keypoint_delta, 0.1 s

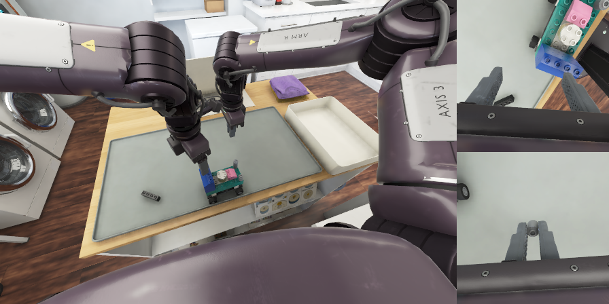R 11 430 405, 0 100 1, -34 -1 94, 14. L -92 368 236, 0 100 0, 62 0 -79, 78. Base. Head -12 54. Camera 540, 0 81 58, 100 0 0

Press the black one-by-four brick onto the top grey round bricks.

R506481456495499512505500485 L452502487507500508489499492 B500500500
